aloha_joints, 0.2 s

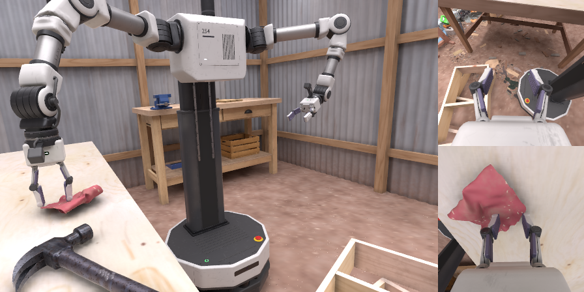R joints 104 53 68 159 32 -30, 447 -662 807, 0 0 -100, -7 -100 0, 44. L joints 105 51 119 58 -44 -11, 339 253 887, 15 -89 -43, -99 -17 0, 70. Torso joints 738. Camera 1146 -615 1035, -84 49 -22, 51 86 -6
[1.829, 0.890, 2.076, 1.020, -0.766, -0.197, 0.73, 1.815, 0.929, 1.192, 2.771, 0.559, -0.527, 0.46, 0.738]

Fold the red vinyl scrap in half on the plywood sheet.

[1.829, 0.889, 2.076, 1.021, -0.766, -0.196, 0.73, 1.781, 0.915, 1.170, 2.824, 0.554, -0.562, 0.46, 0.738]
